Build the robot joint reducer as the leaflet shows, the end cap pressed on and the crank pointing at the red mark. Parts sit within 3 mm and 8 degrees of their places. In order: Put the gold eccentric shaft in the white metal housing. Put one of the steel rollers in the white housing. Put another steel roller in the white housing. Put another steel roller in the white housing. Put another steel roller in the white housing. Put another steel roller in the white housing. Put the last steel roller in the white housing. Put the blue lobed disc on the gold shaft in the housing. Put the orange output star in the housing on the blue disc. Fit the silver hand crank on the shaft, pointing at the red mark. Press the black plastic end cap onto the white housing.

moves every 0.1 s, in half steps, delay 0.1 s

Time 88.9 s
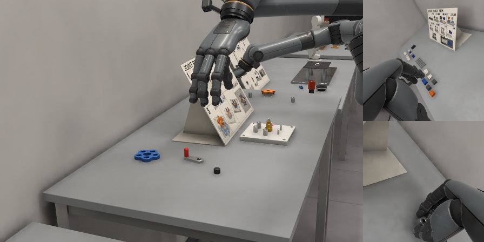C518 R550633745500600499400500500011t517531623i525559625m506559625r487540567e659564727 L515554471500600500553501585096t517513622i529394623m506393625r482393621e619518491

R500500500t501503499i500498499m500498499
Rt501510497i500497498m500498497r500500498
R500500500t502516495i500496498m500497497r500500497
R506490499t501514496i500495498m500495497
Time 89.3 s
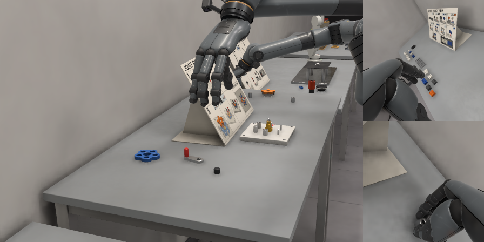C518 R550633745500600499400500500009t517531624i524556625m506556625r487540567e659564727 L515554471500600500553501585096t517513622i529394623m506393625r482393621e619518491

R517480497501502502500i499493497m500493497r500500497
R535476493r500500497
R554474485r500500497
R569466471r500500497e568446504
